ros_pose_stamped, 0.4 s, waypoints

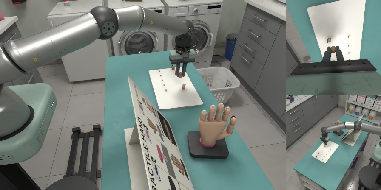R 700 294 94, 0 0 -100, -100 6 0, 16. Base. Camera 449 -473 623, 6 77 -64, 99 -12 -5
pose: {position: {x: 0.6996, y: 0.2940, z: 0.0938}, orientation: {x: -0.685, y: 0.728, z: -0.002, w: 0.001}}
gripper: {position: 0.0160}
base: {forward: 0.0000, left: 0.0000, turn_left: 0.000}

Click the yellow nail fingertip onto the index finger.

pose: {position: {x: 0.7111, y: 0.1821, z: 0.1788}, orientation: {x: -0.830, y: 0.558, z: 0.001, w: 0.001}}
gripper: {position: 0.0000}
base: {forward: 0.0000, left: 0.0002, turn_left: 0.000}
